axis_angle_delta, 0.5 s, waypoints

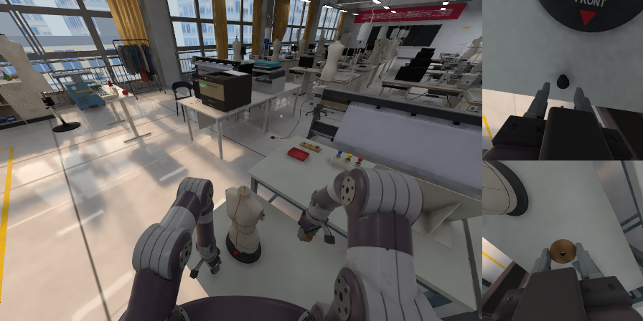R 377 -264 281, 0 0 -100, 37 -93 0, 50. L 320 146 76, 0 0 -100, -67 -75 0, 49. Base. Camera 29 2 939, 79 2 -61, 3 -100 0

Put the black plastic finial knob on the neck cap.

right position: 0.0 0.0 0.0; gripper: 4.1
left position: -0.1 0.0 -5.3; rotation: 0.34 0.93 -0.14 0.1
base: 0.0 0.0 0.0
